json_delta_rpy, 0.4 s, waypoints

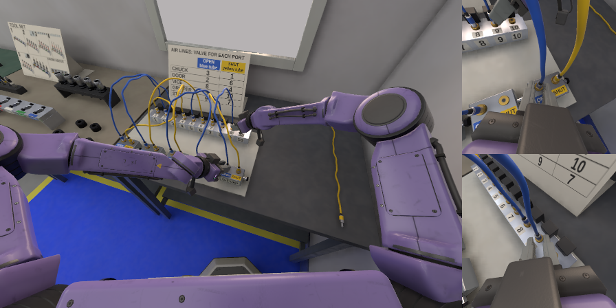R 687 -43 939, 54 47 -70, 66 -75 0, 19. L 475 12 937, 45 -55 -71, -77 -64 0, 19. Base. Camera 126 -2 1486, 60 -2 -80, -3 -100 0

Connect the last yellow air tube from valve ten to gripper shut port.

{"right": {"position": {"x": -105.5, "y": -40.8, "z": 52.7}, "rotation": {"roll": -11.5, "pitch": 12.6, "yaw": -0.8}, "grip": 0.26}, "left": {"position": {"x": -27.4, "y": 35.8, "z": 73.2}, "rotation": {"roll": 2.9, "pitch": 2.5, "yaw": 1.0}, "grip": 0.26}, "base": {"forward": -0.1, "left": 0.0, "turn_left": 0.0}}
